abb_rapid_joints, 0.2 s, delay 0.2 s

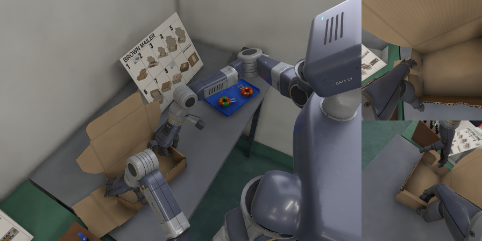R joints 33 71 -92 90 77 -57 -14, 472 -21 43, -1 -8 -100, 35 93 -8, 4, tips 15 38 124, 23 56 123, 6 58 123, -10 43 54, -23 41 51. L joints 34 37 -51 101 15 -102 31, 490 194 57, -21 2 -98, -97 -16 20, 96, tips -8 -3 122, 22 -130 107, 4 -130 108, -12 -130 104, -31 -125 84. Torso joints 559. Base. Camera 105 477 922, 35 -56 -75, -88 -47 -6
T_ROB_R: MoveAbsJ [32.6,70.6,-91.9,90.3,76.9,-56.6,-13.8], vmax, fine, tool0;
T_ROB_R: g_MoveTo 4.4;
T_ROB_R: Set_thumb [14.6,37.6,123.6];
T_ROB_R: Set_index [22.7,56.5,123.5];
T_ROB_R: Set_middle [6.3,57.5,123.1];
T_ROB_R: Set_ring [-10.3,43.2,53.6];
T_ROB_R: Set_little [-22.6,41.4,50.7];
T_ROB_L: MoveAbsJ [34.3,36.8,-51.3,101.0,15.2,-101.9,31.0], vmax, fine, tool0;
T_ROB_L: g_MoveTo 96.0;
T_ROB_L: Set_thumb [-8.1,-3.5,121.8];
T_ROB_L: Set_index [21.8,-129.6,106.6];
T_ROB_L: Set_middle [4.0,-130.2,108.2];
T_ROB_L: Set_ring [-12.1,-130.5,104.4];
T_ROB_L: Set_little [-30.9,-124.9,83.6];
Set_torso [559.4];
Set_base [0.0,0.0,0.0];

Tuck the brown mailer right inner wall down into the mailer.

T_ROB_R: MoveAbsJ [31.7,69.3,-92.8,87.6,77.6,-56.8,-15.1], vmax, fine, tool0;
T_ROB_R: g_MoveTo 0.0;
T_ROB_R: Set_thumb [17.6,58.6,115.6];
T_ROB_R: Set_index [21.7,51.4,121.6];
T_ROB_R: Set_middle [5.2,52.5,121.1];
T_ROB_R: Set_ring [-10.6,43.4,56.2];
T_ROB_R: Set_little [-22.1,41.4,51.1];
T_ROB_L: MoveAbsJ [34.0,37.0,-51.2,100.6,15.0,-102.0,31.6], vmax, fine, tool0;
T_ROB_L: Set_thumb [-5.6,-7.7,123.7];
T_ROB_L: Set_index [15.7,-131.1,105.0];
T_ROB_L: Set_middle [6.6,-124.6,110.8];
T_ROB_L: Set_ring [-12.2,-130.3,104.8];
T_ROB_L: Set_little [-30.8,-125.0,83.5];
Set_torso [558.1];
